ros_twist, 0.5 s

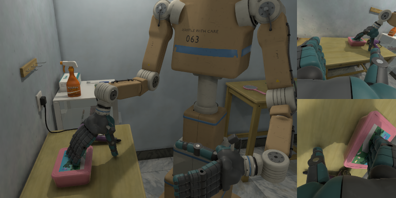R 569 -258 58, 26 -10 -96, 89 -35 28, 156, tips 0 -97 180, 43 93 183, 14 93 183, -14 93 183, -43 93 183. L 577 156 170, 46 -88 -8, -87 -47 17, 156, tips 0 97 180, 43 -94 184, 14 -94 184, -14 -94 184, -43 -94 184. Camera 1136 425 626, -76 -54 -36, -57 82 -1

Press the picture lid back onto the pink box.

right_twist: {linear: {x: 0.096, y: -0.045, z: -0.003}, angular: {x: 0.00, y: 0.00, z: 0.00}}
right_gripper: {position: 0.156}
right_thumb: {thumb_x: 0.000, thumb_y: 0.000, thumb_z: 0.000}
right_index: {index_x: 0.000, index_y: 0.000, index_z: 0.000}
right_middle: {middle_x: 0.000, middle_y: 0.000, middle_z: 0.000}
right_ring: {ring_x: 0.000, ring_y: 0.000, ring_z: 0.000}
right_little: {little_x: 0.000, little_y: 0.000, little_z: 0.000}
left_twist: {linear: {x: 0.000, y: 0.001, z: 0.000}, angular: {x: 0.00, y: 0.00, z: 0.00}}
left_gripper: {position: 0.156}
left_thumb: {thumb_x: 0.000, thumb_y: 0.000, thumb_z: 0.000}
left_index: {index_x: 0.000, index_y: 0.000, index_z: 0.000}
left_middle: {middle_x: 0.000, middle_y: 0.000, middle_z: 0.000}
left_ring: {ring_x: 0.000, ring_y: 0.000, ring_z: 0.000}
left_little: {little_x: 0.000, little_y: 0.000, little_z: 0.000}
